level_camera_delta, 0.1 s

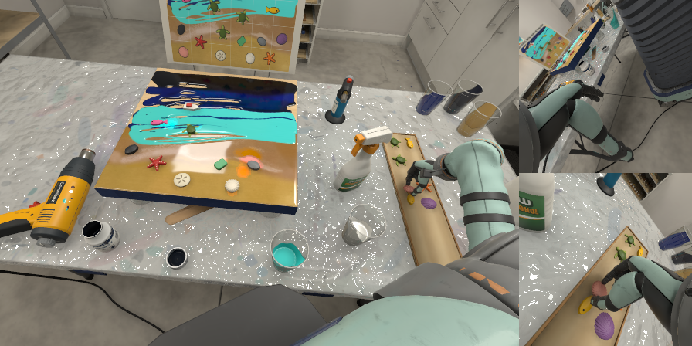R 453 582 360, -2 97 -26, 9 26 96, 16, tips 12 19 105, 12 60 105, 5 36 59. L -563 509 -91, 6 100 -5, -66 0 -75, 81, tips 13 16 100, 18 -95 101, 3 -95 102. Base. Head -25 50. Camera 610, 4 83 56, 100 -5 0

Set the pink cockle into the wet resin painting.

R500500500500500500504t500497500i500502500m500500500 L500500500t500500500i500500500 B500500500 E501500
